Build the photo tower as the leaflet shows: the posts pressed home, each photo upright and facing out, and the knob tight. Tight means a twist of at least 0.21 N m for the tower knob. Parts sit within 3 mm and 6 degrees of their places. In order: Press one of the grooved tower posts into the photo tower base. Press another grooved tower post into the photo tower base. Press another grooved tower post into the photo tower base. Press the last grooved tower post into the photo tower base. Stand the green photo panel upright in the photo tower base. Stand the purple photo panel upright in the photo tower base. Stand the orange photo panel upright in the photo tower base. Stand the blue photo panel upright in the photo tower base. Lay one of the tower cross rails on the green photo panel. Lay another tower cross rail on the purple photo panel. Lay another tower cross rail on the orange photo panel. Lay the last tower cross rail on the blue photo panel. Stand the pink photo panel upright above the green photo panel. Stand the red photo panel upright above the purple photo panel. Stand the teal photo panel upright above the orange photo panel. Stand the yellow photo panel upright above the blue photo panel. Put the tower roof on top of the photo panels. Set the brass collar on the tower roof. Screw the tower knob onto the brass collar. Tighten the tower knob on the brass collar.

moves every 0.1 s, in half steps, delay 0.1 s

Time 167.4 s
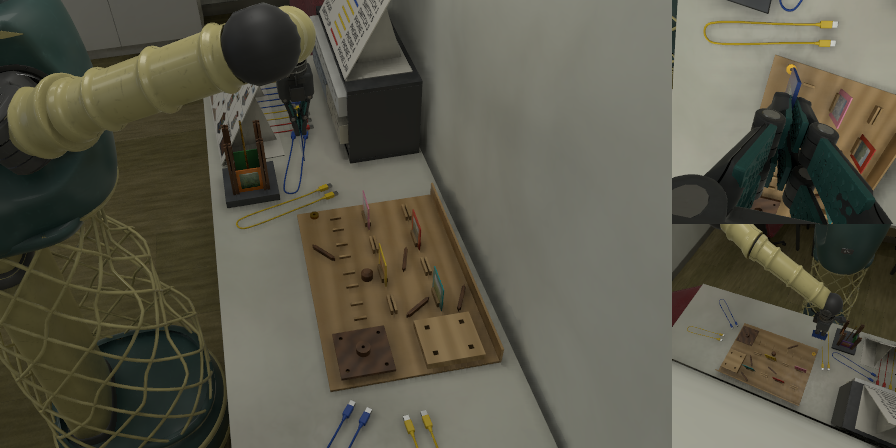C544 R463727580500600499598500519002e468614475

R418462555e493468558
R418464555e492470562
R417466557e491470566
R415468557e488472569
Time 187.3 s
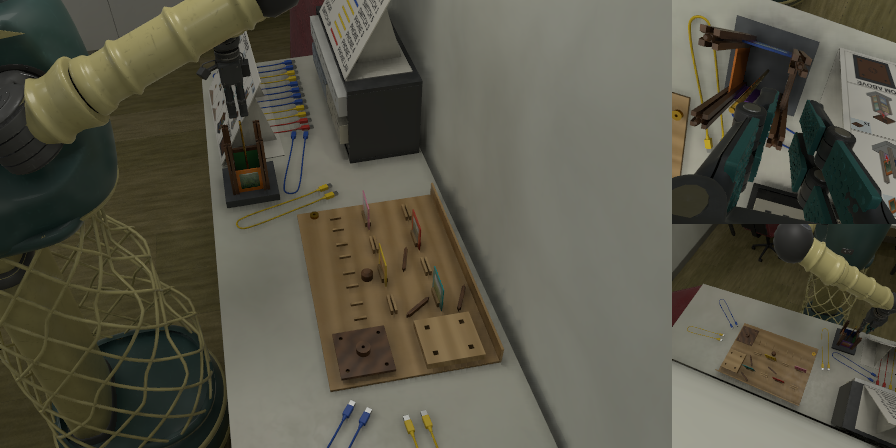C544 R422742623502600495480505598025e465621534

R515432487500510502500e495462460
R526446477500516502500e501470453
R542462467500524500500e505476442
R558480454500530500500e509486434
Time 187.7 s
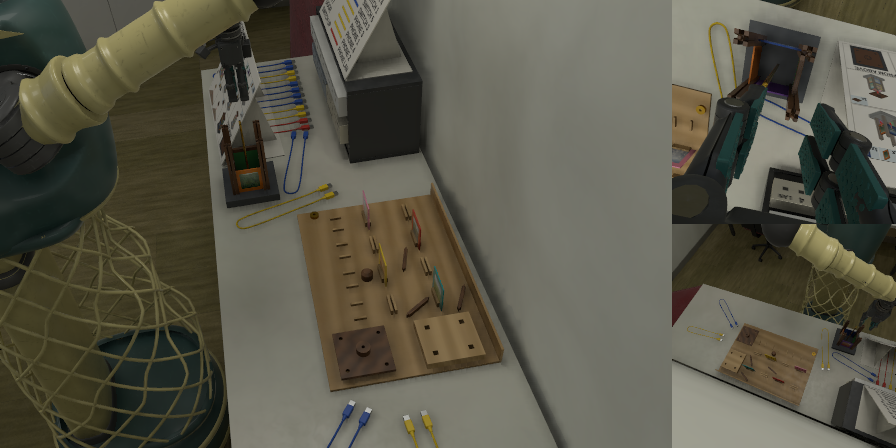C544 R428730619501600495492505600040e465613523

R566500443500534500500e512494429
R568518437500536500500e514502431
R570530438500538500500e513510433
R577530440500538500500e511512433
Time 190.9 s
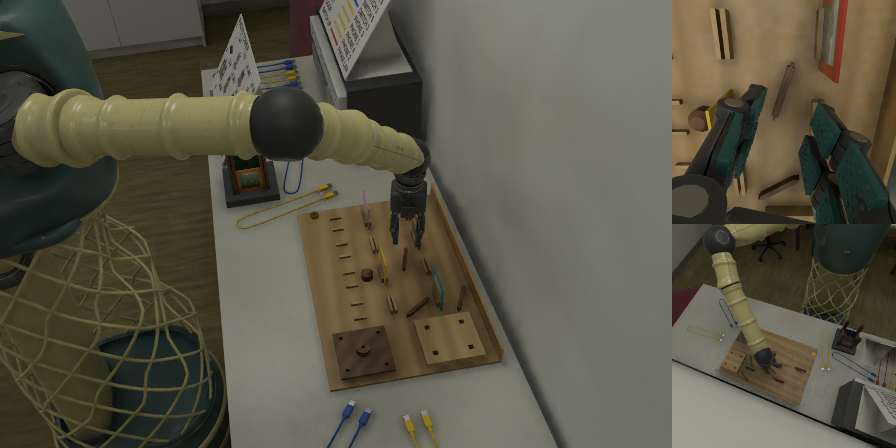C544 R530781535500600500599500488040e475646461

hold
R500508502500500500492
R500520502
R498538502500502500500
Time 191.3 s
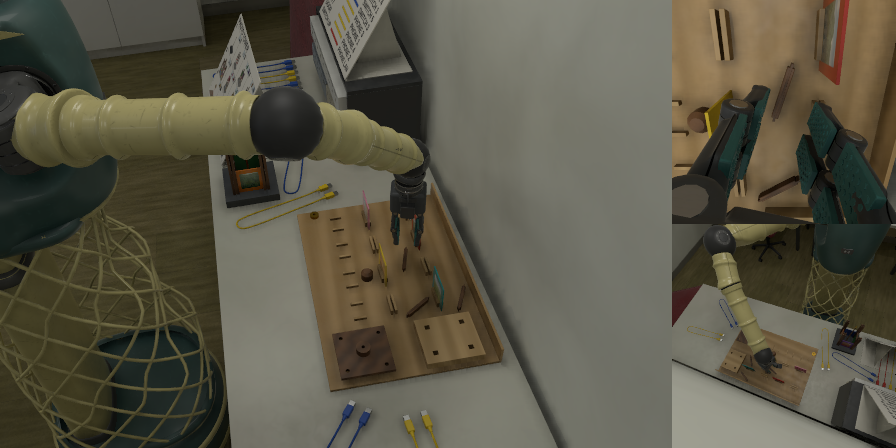C544 R530783536500600500599500488032e475647462

R498552502
R498558502500502498500e509538514
R497558503500504498500e509542514
R498548502
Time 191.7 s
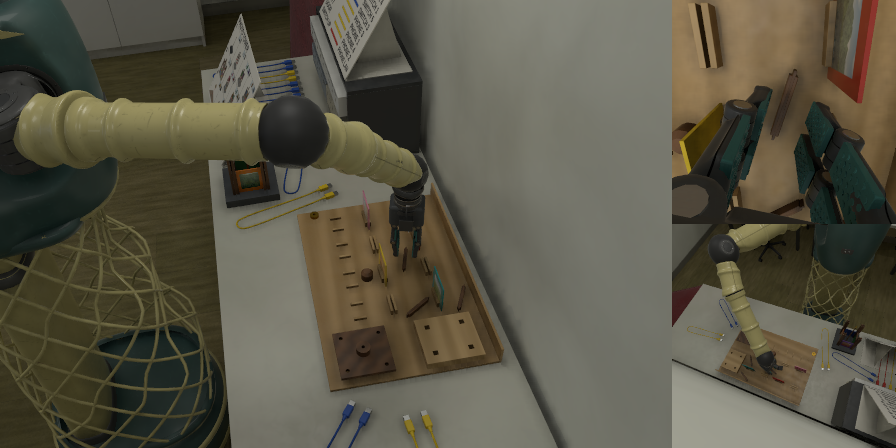C544 R530794536500600500599500487032e477653465

R498534502
R498524502
R500518502
R500508500
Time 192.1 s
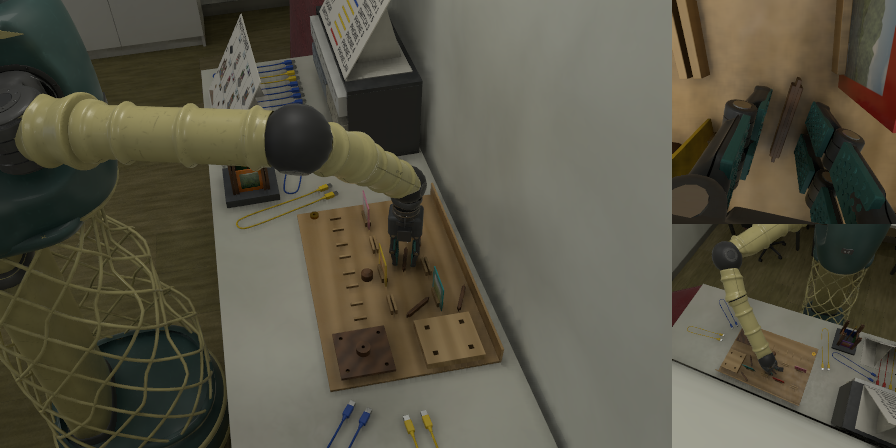C544 R530802536500600500599500486032e478659468

hold
hold
hold
R500500502498500500468
hold
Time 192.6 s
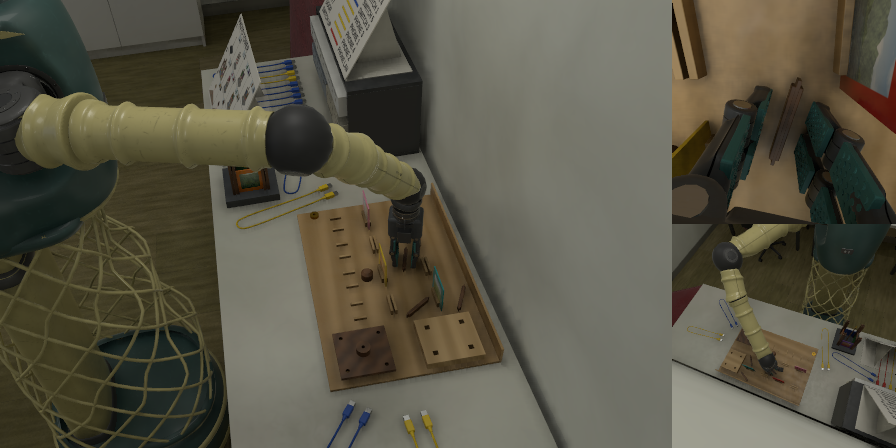C544 R530802536500600500599500486032e478659468

hold
hold
hold
hold
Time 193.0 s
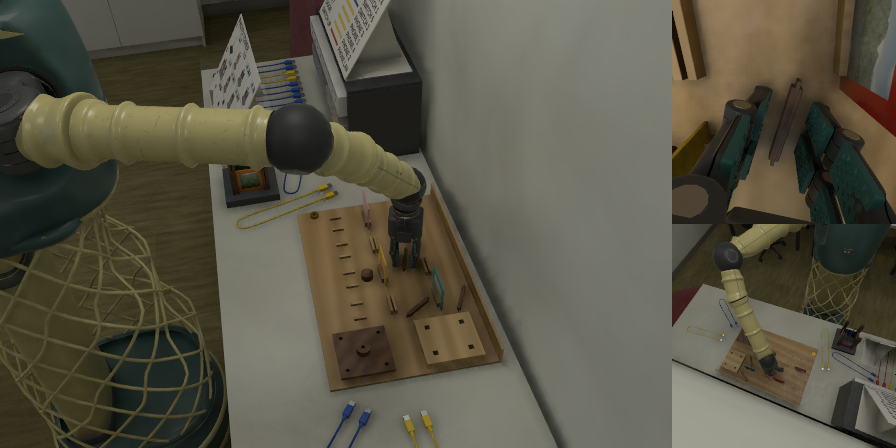C544 R530802536501600499599499486031e478659468

hold
hold
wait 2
R500496500
R498490500
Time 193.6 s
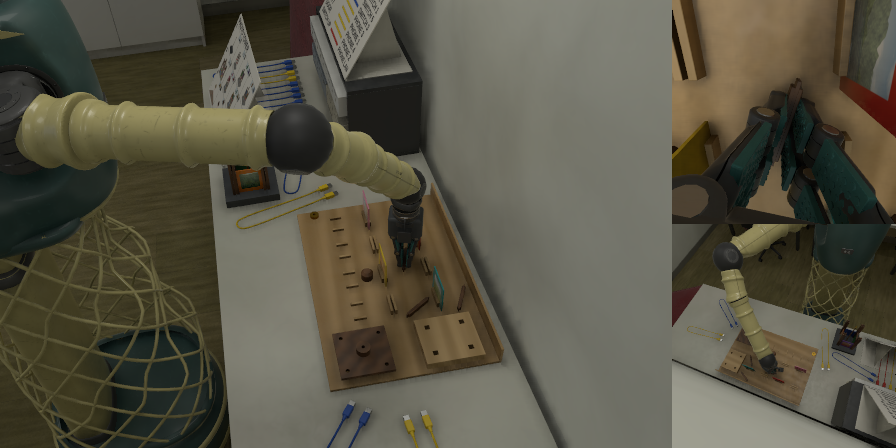C544 R530802536501600499599499486008e478659468

R498480502
R498468502
R498466502e495480487
R498474502
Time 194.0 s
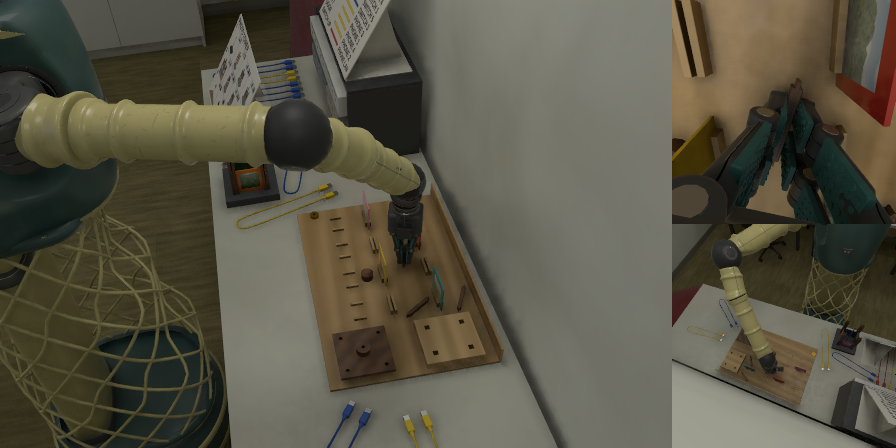C544 R529797536501600500599499486008e477655466

R500484500
hold
R500500500
hold
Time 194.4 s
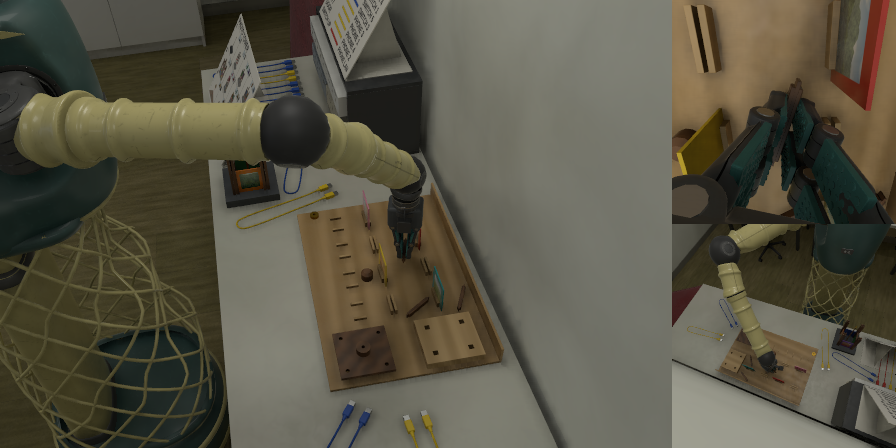C544 R529794536501600499599499486008e477653466

hold
R500486502
R500470502
R499444504
R497422503e487454476
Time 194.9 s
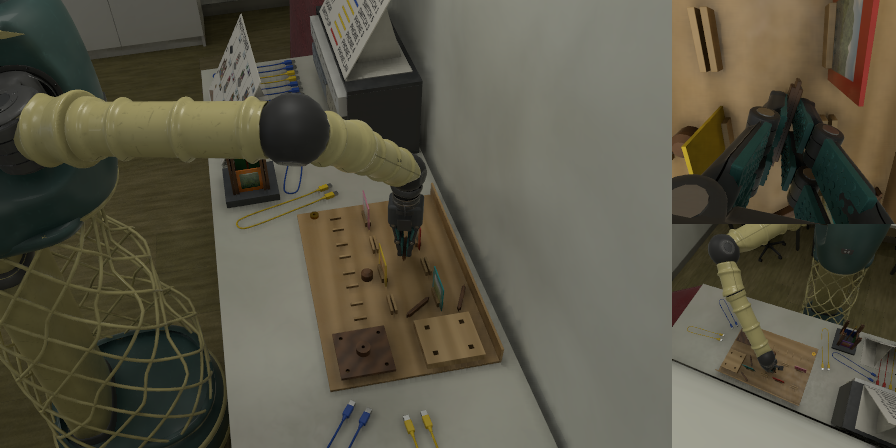C544 R529790536501600500599499486008e476649465

R497410503e484452472
R495414505
R487424513502498502500
R476438525502496502500
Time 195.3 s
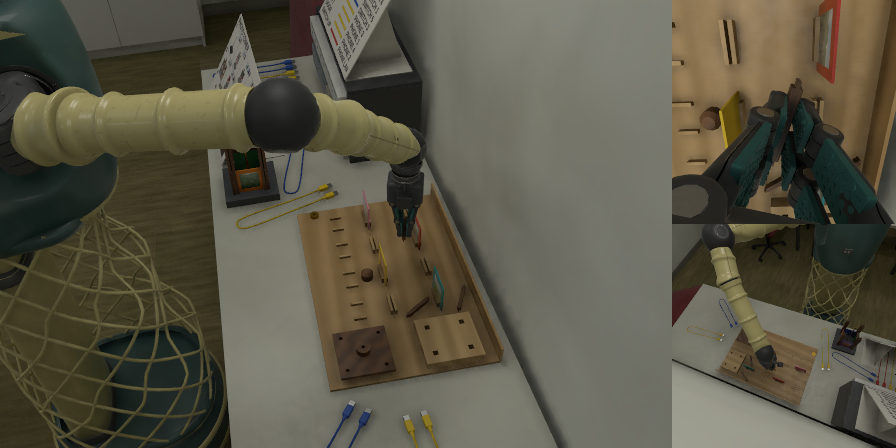C544 R529771537501600500599499486008e473638460

R456452541502494500500e491464502
R438460554502494500500e494468509
R429462560502492500500e494464517
R424462563502492500500e495466521
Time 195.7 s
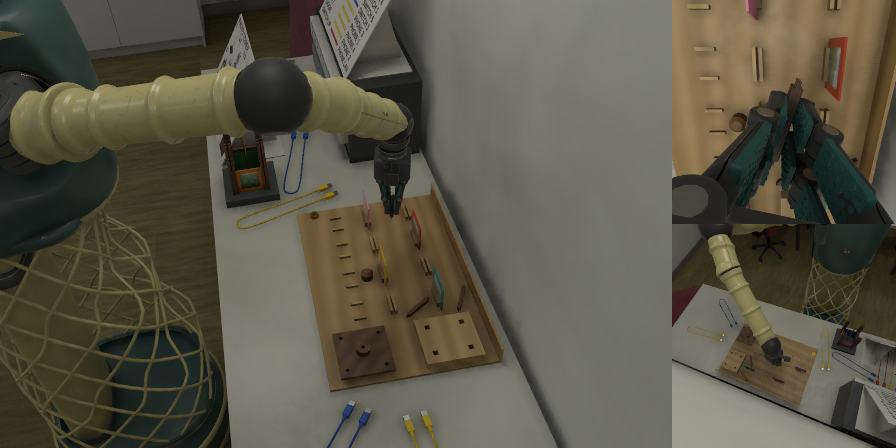C544 R518761546501600501600499490008e471630462

R421462566502492500500e494464525
R421462566502492500500e495464530
R421464566504492501500e495466532
R422464564503492503500e495468532
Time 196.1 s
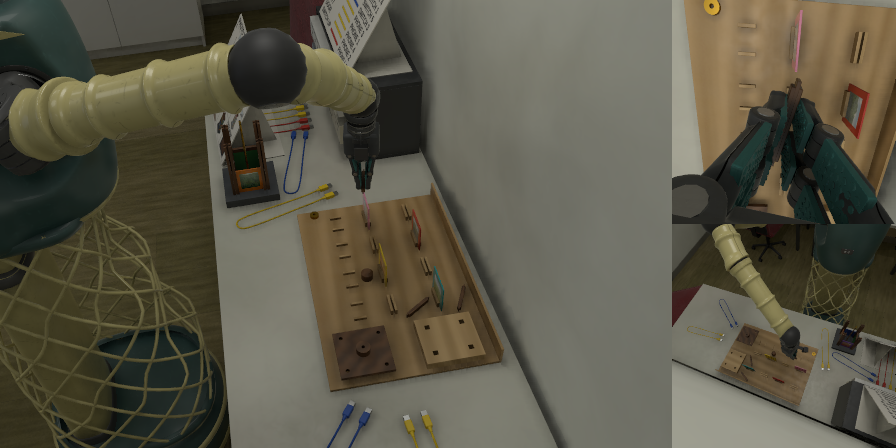C544 R501753560501600503600499496008e470621468

R420464562503492503500e494470534
R420464562504492501500e494470536
R420464564504492501500e493470539
R420462564502492500500e493468541
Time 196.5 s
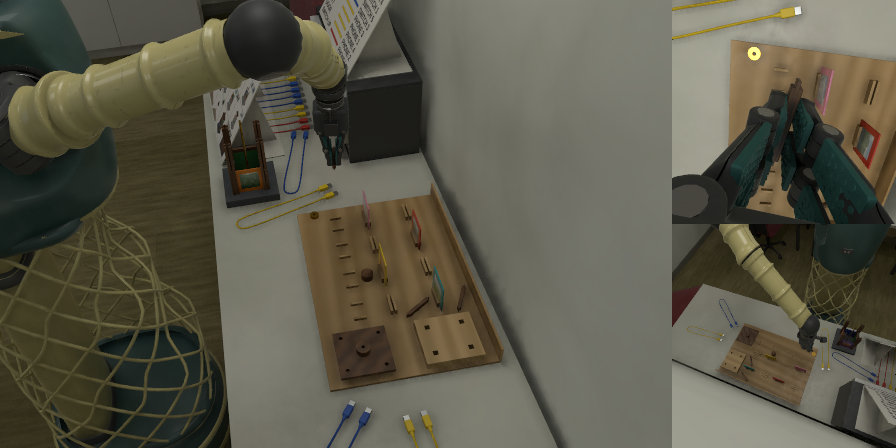C544 R483745574501600506600499503008e468614477

R424460565502492500500e492470545
R427458567504492501500e491472547
R427462567503492503500e491472549
R427464567503492503500e490476553
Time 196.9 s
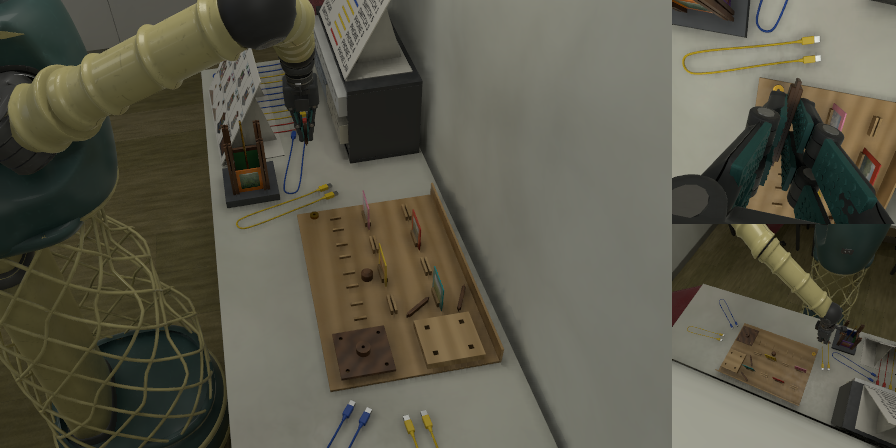C544 R466736588500600508600499509008e466607488

R426464565504492501500e490478553
R423466560504492501500e488478551
R422472562504492501500e487480558
R426486565502492500500e489490567
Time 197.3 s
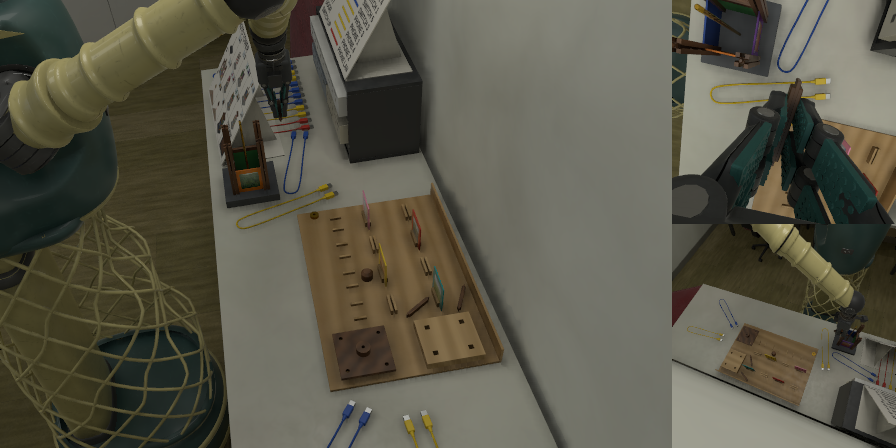C544 R452729600499600510599499514008e463603497

R437510559502494500500
R452536547503494503500
R468552532
R481562518502498500500e510530547
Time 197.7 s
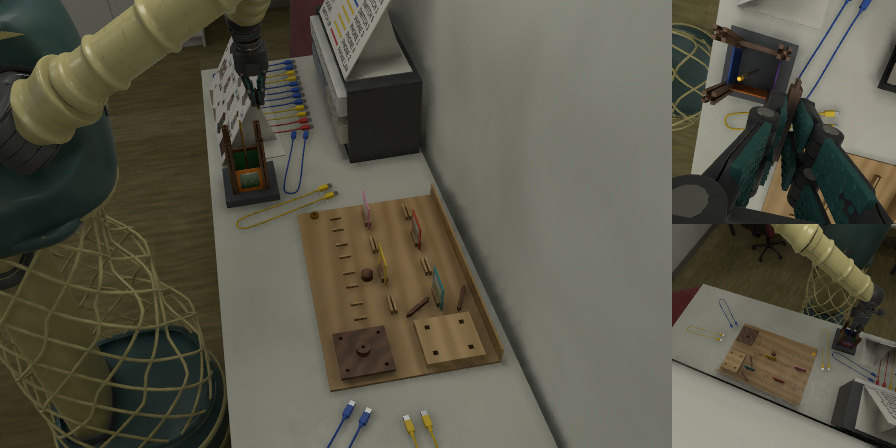C544 R437733614498599511598500519008e462604515

R492570506e513536540
R500574500e513538534
R502558500e508530527
R500538500
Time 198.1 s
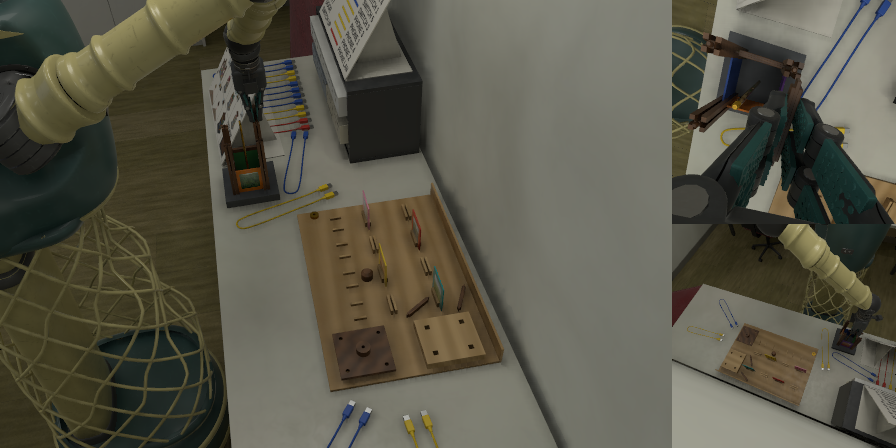C544 R435748615498599511598500520008e464612523

R500516500
R498504500
hold
hold
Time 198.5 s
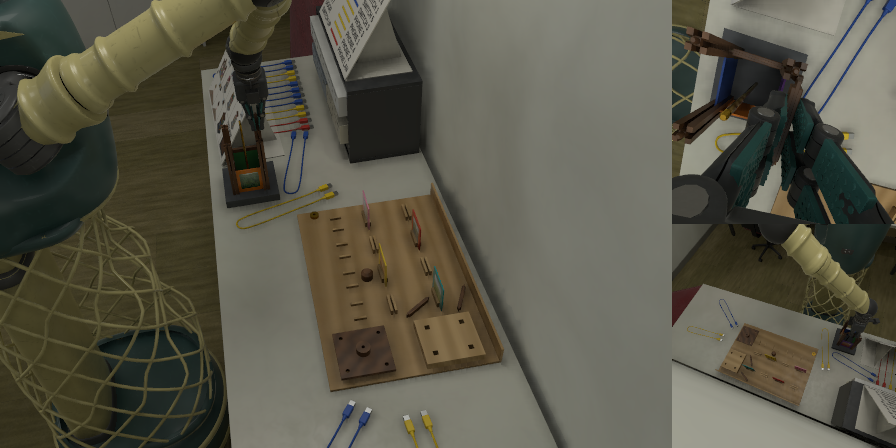C544 R435751615498599512598500520008e465612524

R498512500
R498522500
R498522500500500502500
R500516500
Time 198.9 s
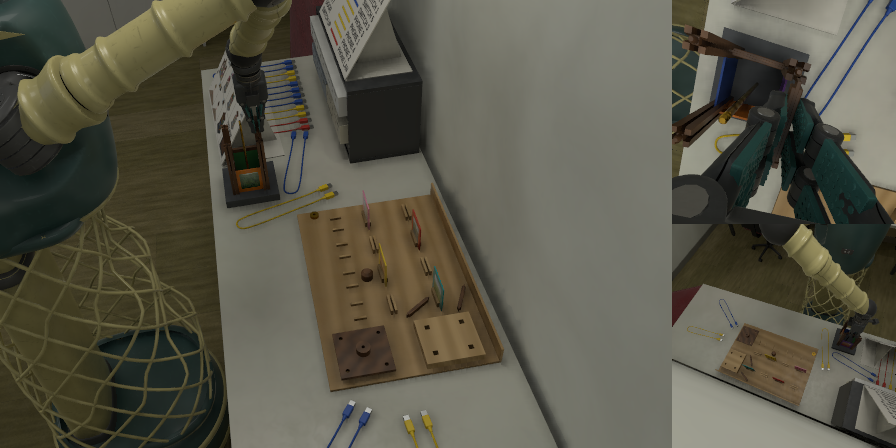C544 R435754615498599512598500520008e465614526

R500512498
R500510498
R500508498498500500500
R500506500494500499500e500506510
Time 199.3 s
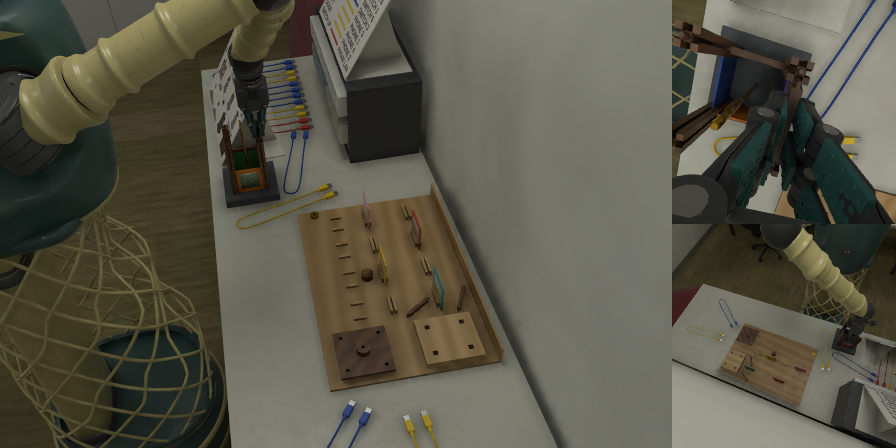C544 R435757615497599511598501520008e465616527

R500504502490500498500e495504521
R499504504486500497500e491500531
R497502503486500497500
R498502502488500497500
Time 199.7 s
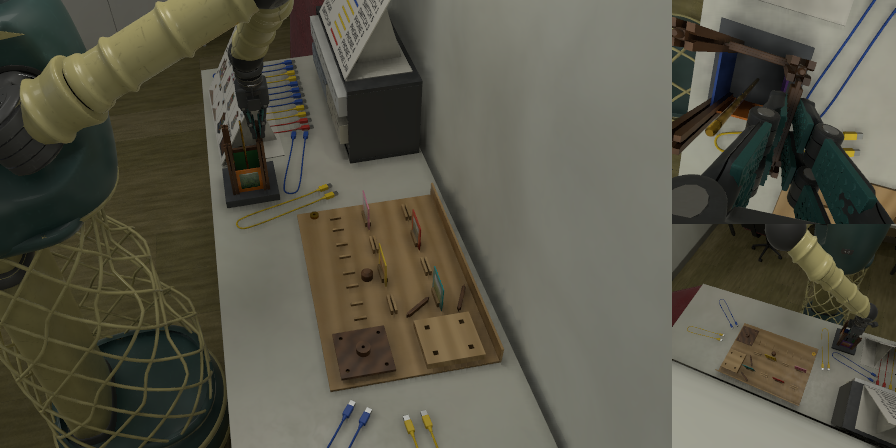C544 R435758615499600503598501520008e464616532

hold
R500500500
hold
hold
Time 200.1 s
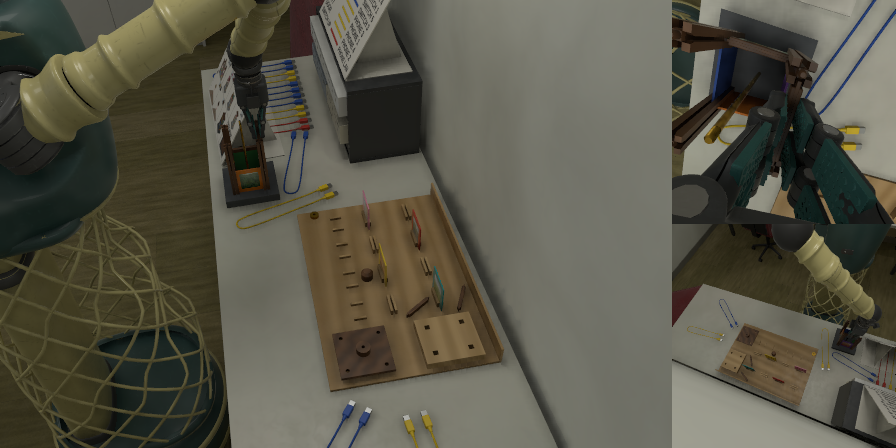C544 R435758615500600500598500520008e463616534

R500510502
R500524502
R500542500499500504500e515536507
R500554500499500506500e522552503
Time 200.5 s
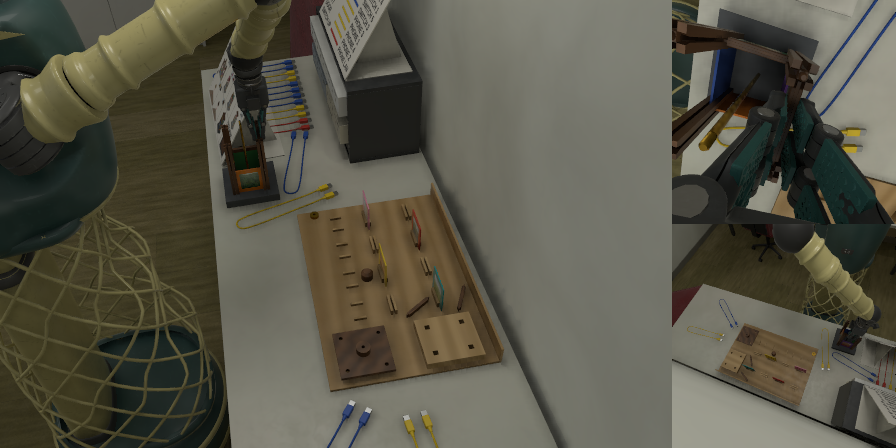C544 R435762615499600499598501520008e465620535

R500560498499500506500e516554512
R500562498499500506500
R500550500
R498536500
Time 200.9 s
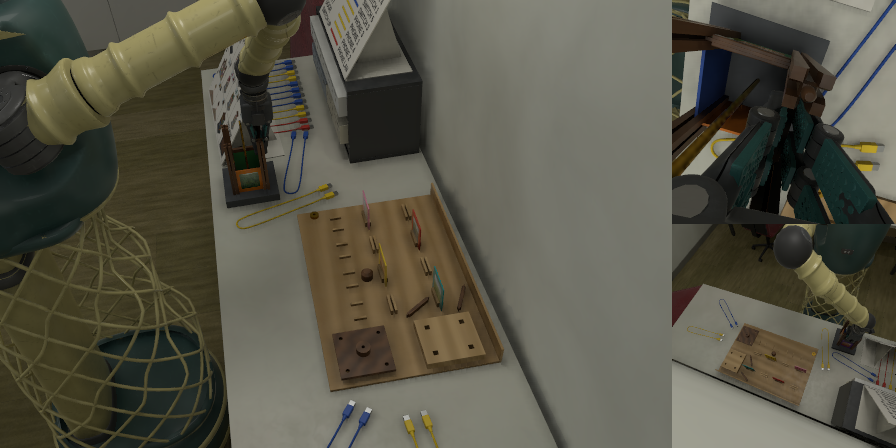C544 R435774615495600498598506520008e467631538

R498526498
R498518498
hold
hold
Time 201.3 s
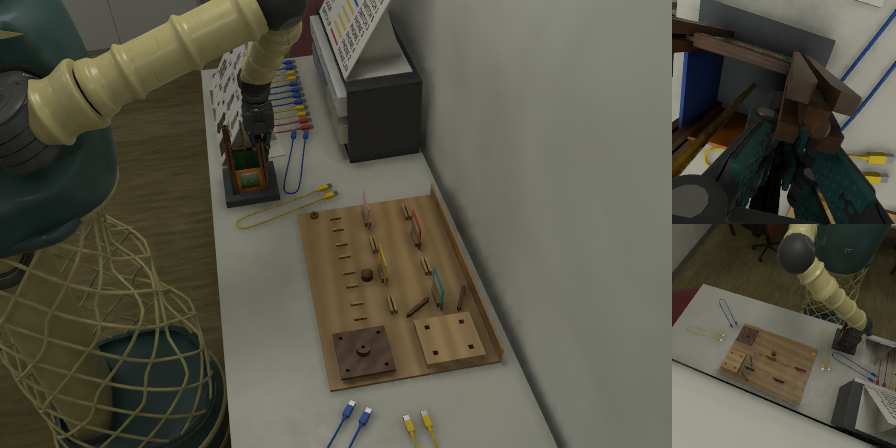C544 R435779615495600498598505520008e467632540

R498510498502500500514
hold
R500504500
hold
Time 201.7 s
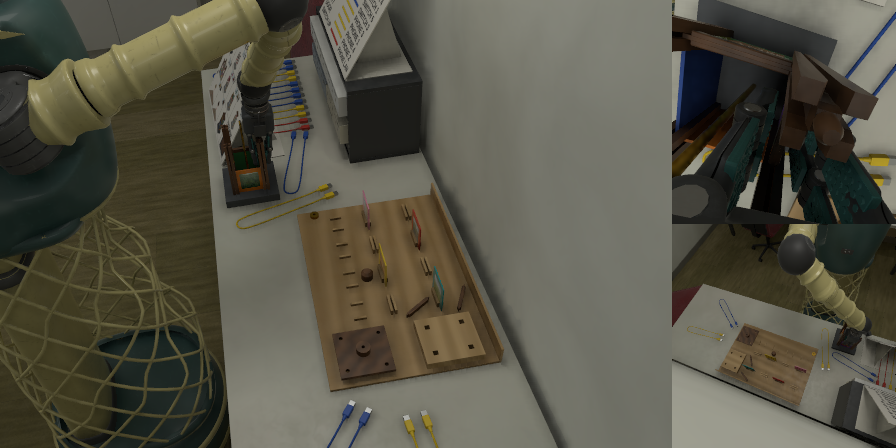C544 R435780615495600499598505520022e467633540

R500490502e504500491
R500478502
R500456502
R500428502e494454474
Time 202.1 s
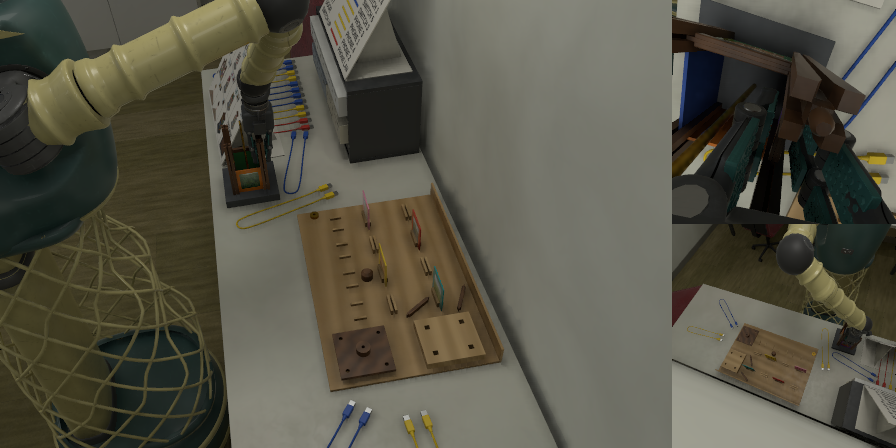C544 R435777615495600499598505520022e467630538

R500406502e492444463
R500394502e489438460
R502390500e488438454
R502390500e486438452
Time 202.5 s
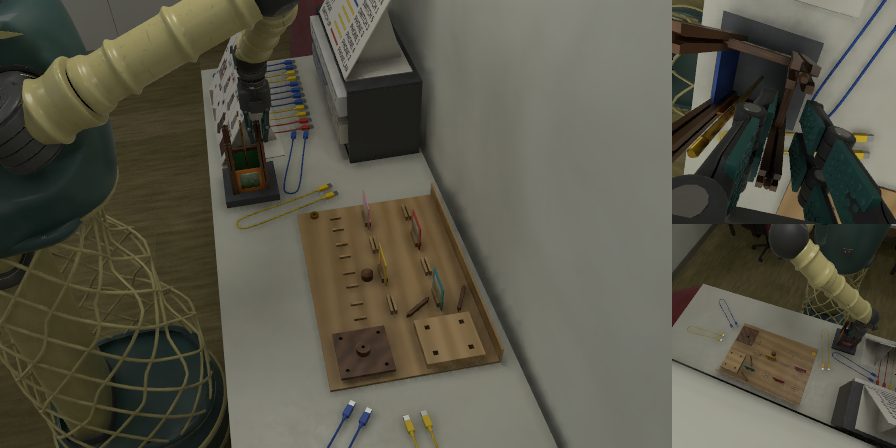C544 R435756616495600500598505520022e465616529

R501400496498500502518e488448454
R502418490498502502500e489458458
R513436480500506502500e492466453
R526444469500510500500e494470443
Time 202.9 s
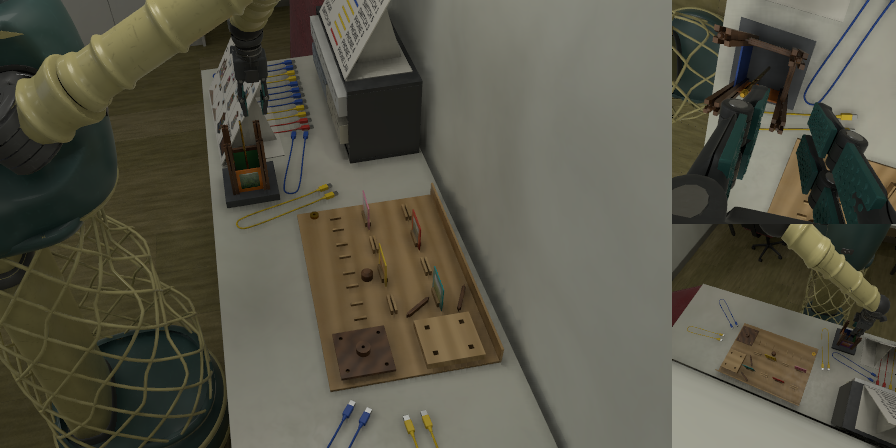C544 R436736614495600499598505519040e462606518

R542458452500512500500e499476432
R558480435500516500500e503486423
R568502425498520500500e506498419
R571520422498520500500e509510424
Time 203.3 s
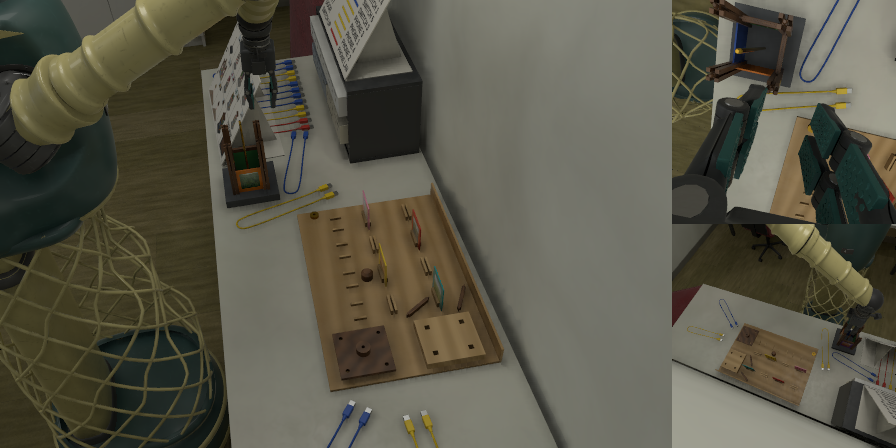C544 R447729602495600500600505508040e463603502

R572530420498520498500e509512426
R568534419500520498500e505510431
R563532420500520498500e505514433
R561528422498520498500e503514435
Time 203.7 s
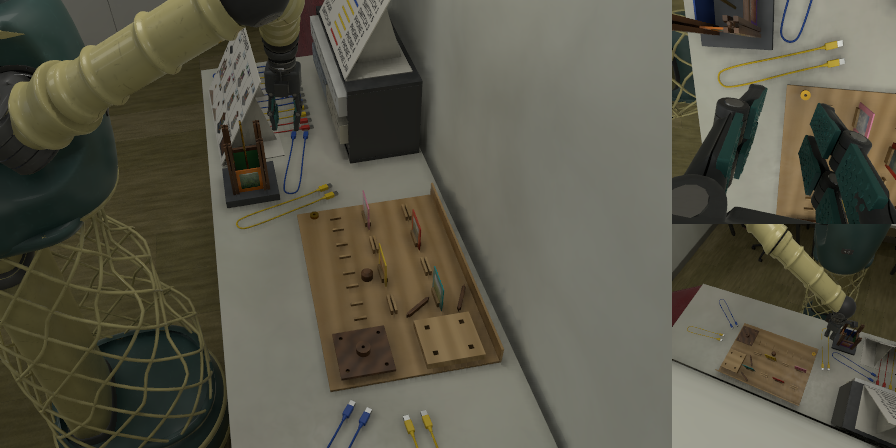C544 R460734587496600501600504494040e465605490

R561528424498520498500e500514438
R565528423498520498500e500516438
R567526421498520498500e498518438
R566526419498520498500e495518439
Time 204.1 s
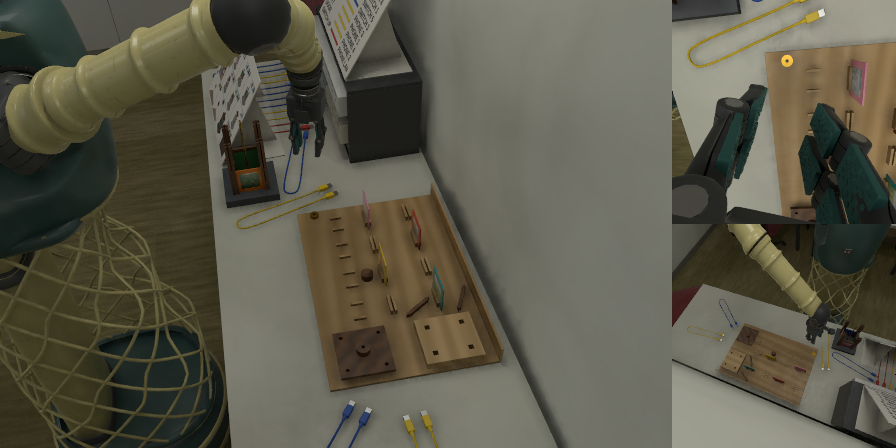C544 R476741567497600501597503477040e465610471

R566528419498520498500e495520441
R569528421498520498500e496522444
R569530421498520500500
R566532419498520500500
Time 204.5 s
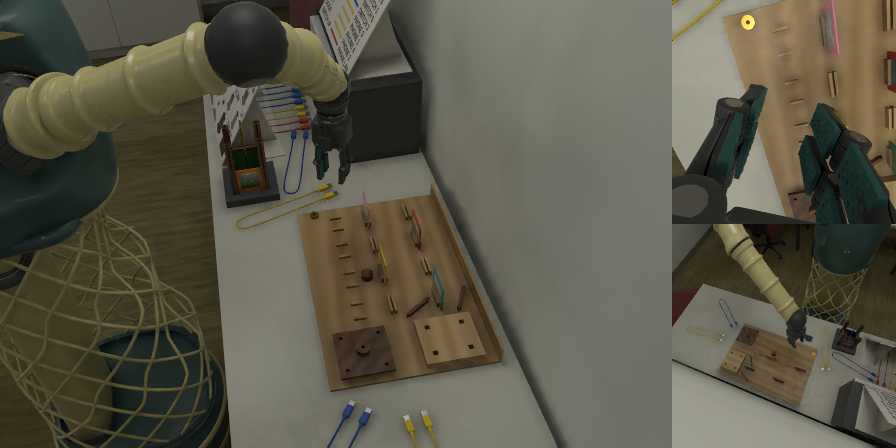C544 R492748550498600501593502462040e464615458

R564532418498520498500e493524449
R564528418500520498500e493526449
R562526416498520498500e492526453
R564526418498520498500e493526457
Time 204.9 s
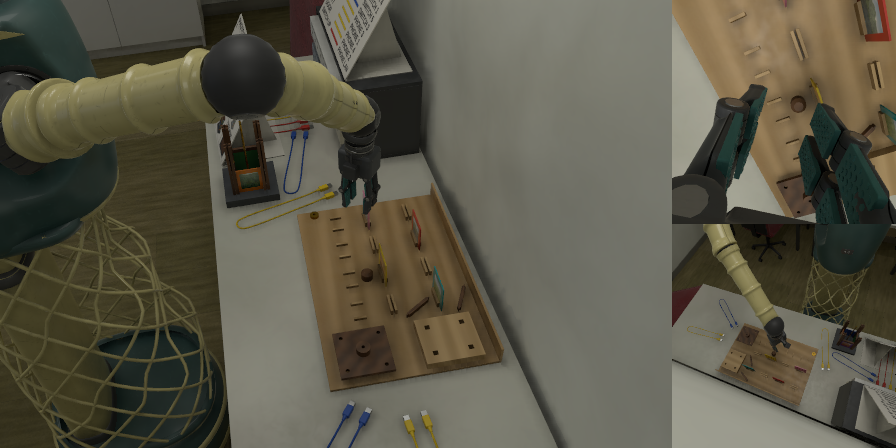C544 R504754534498600501587502450040e463620450

R565528421498520498500e496528464
R567526423498520498500e496526470
R566526425498520498500e498530473
R564528424498518498500e501534478
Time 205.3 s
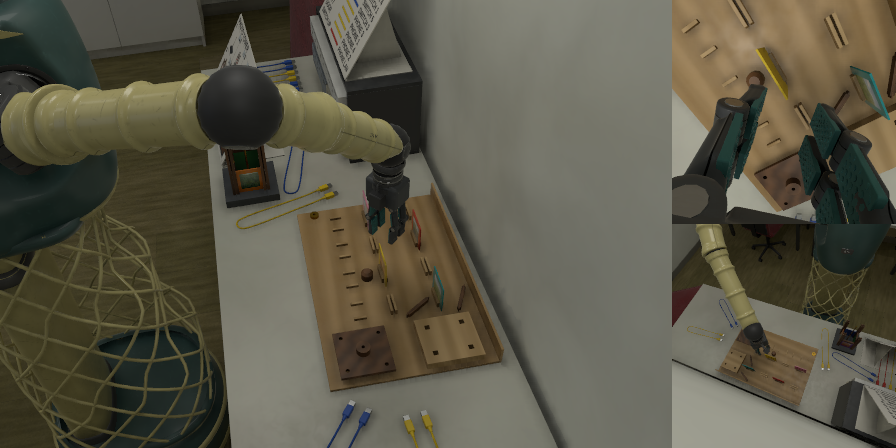C544 R521760514499600501577501436040e462628440

R557536431498518498500e504532484
R545544445498514498500e508534494
R533552464498510498500e512536503
R519558482498506498500
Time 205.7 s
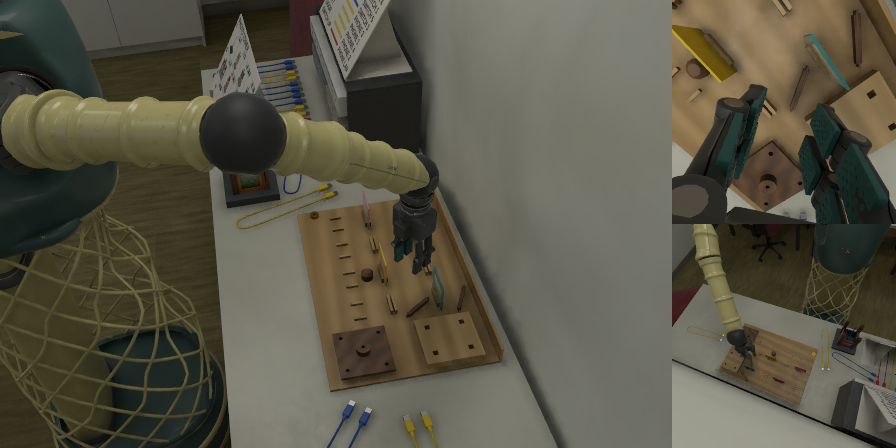C544 R533769500500600500569500427040e464636438

R508552494
R500540500
R497524503
R498508502
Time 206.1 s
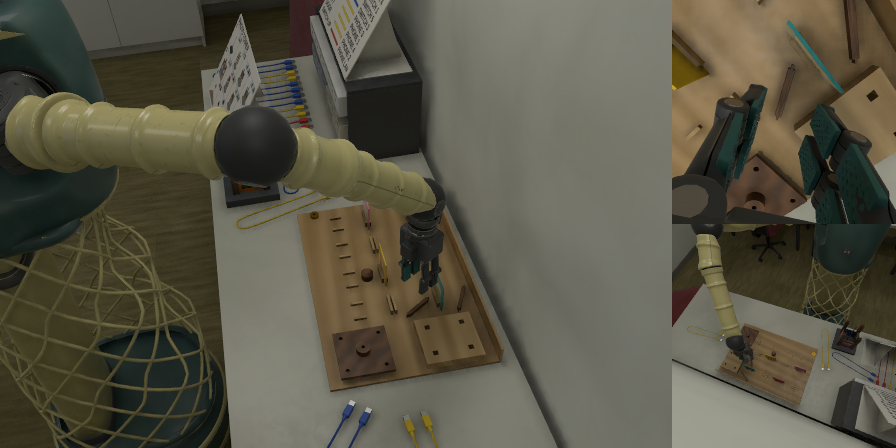C544 R535780498500600500568500426040e466641441

R500500502
hold
hold
hold
R498510500500500500492
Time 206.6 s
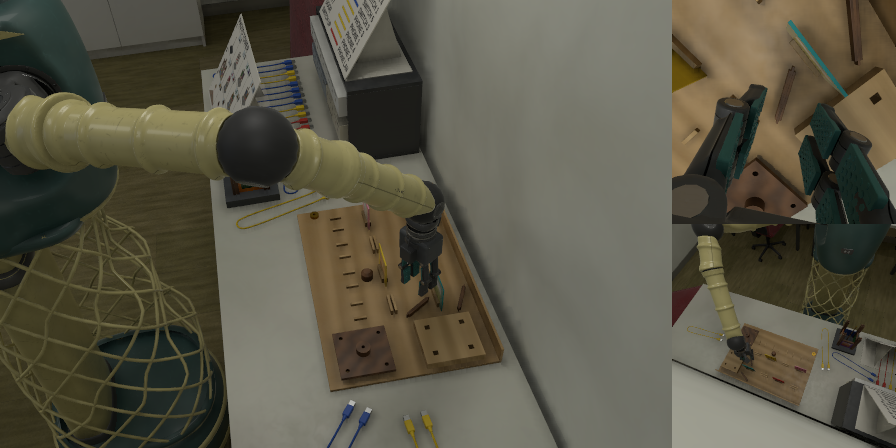C544 R535780498501600500568499426040e467641441

R498522500
R498538500e507528504
R498550498502500502500
R499560496
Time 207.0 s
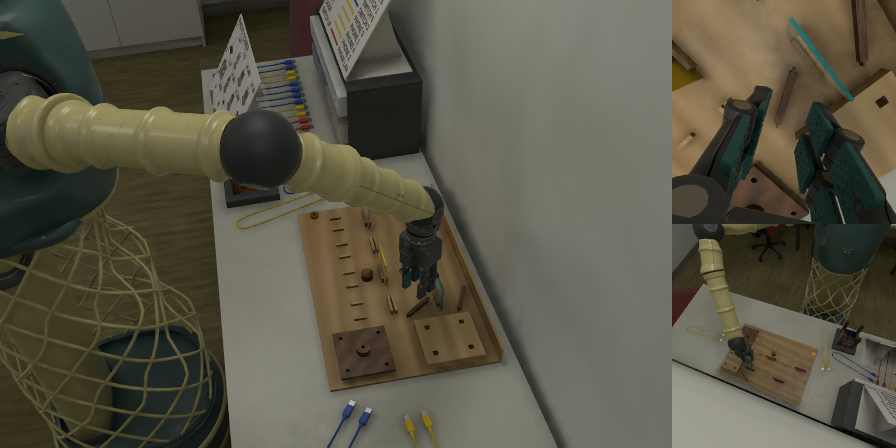C544 R534787498500600500568500426032e468647442

R499562494500498500500
R498550498
R500534500
R502522502e503520503
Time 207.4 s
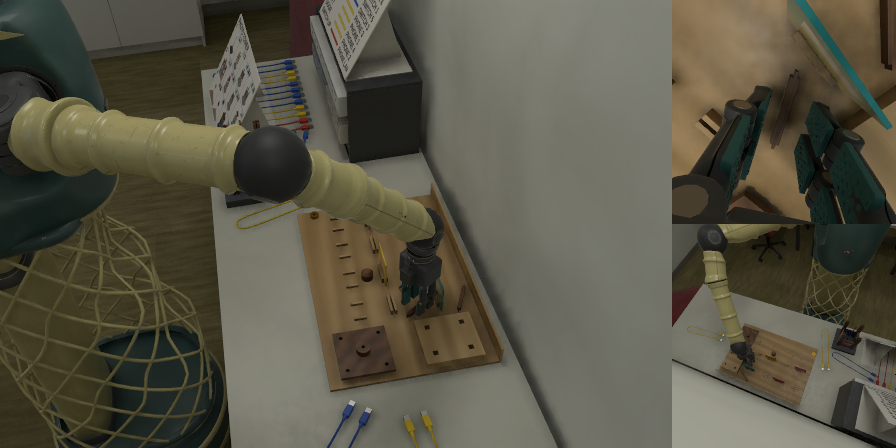C544 R534799497499600500568501427032e471654445

R502516502
R502508502
hold
hold
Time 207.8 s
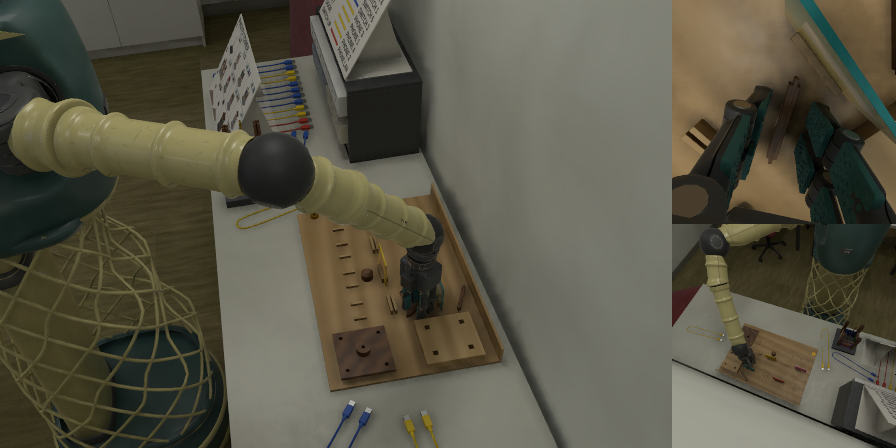C544 R535802497499600500568501427032e471656446

hold
hold
hold
R500500500500500500468
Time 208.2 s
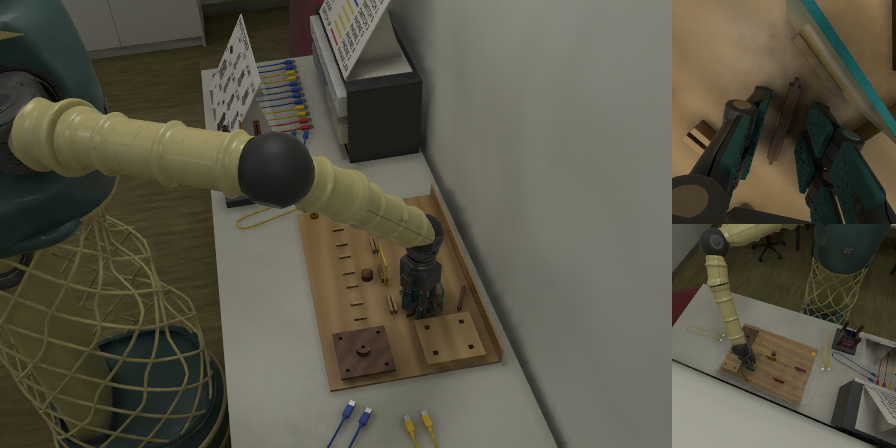C544 R535802497499600500568500427032e471656446

hold
hold
hold
hold
